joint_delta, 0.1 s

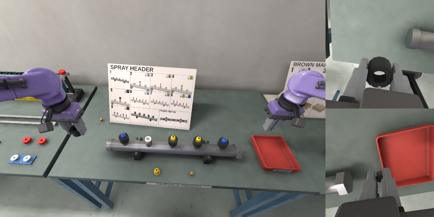R joints 142 50 23 92 -35 -82 41, 522 -390 147, 0 0 -100, 0 -100 0, 11. L joints 170 50 6 118 -34 -79 50, 424 344 182, 0 0 -100, 0 -100 0, 37. Torso joints 729. Base. Head 5 46. Camera 130 6 627, 69 6 -72, 8 -100 0

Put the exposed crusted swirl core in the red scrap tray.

R462534484459465530435489 L500500500500500500500490 B500500500
